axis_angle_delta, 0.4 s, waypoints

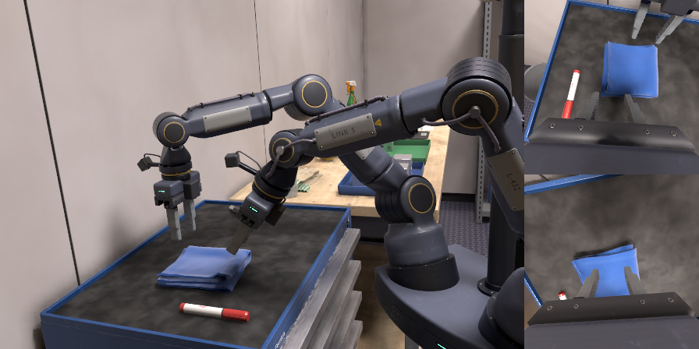R 570 -317 91, 0 0 -100, -75 -66 0, 46. L 500 -160 103, 41 -36 -84, -66 -75 0, 46. Camera 801 708 491, -37 -89 -27, -91 40 -7

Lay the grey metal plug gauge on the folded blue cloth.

right position: -10.4 -11.0 0.0; rotation: 0.00 0.00 -1.00 17.3; gripper: 4.9
left position: -4.3 6.7 2.2; rotation: 0.66 0.76 0.01 5.2
